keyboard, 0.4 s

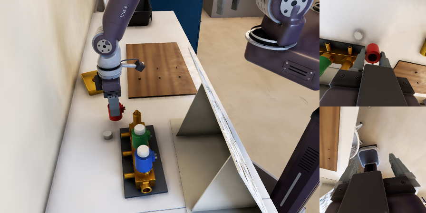R 311 355 1150, 0 100 0, 77 0 64, 94. L -133 498 615, 1 100 0, -18 0 98, 42. Base. Camera 571, 1 63 78, 100 -2 0

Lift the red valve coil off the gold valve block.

L> f27 w1 x10
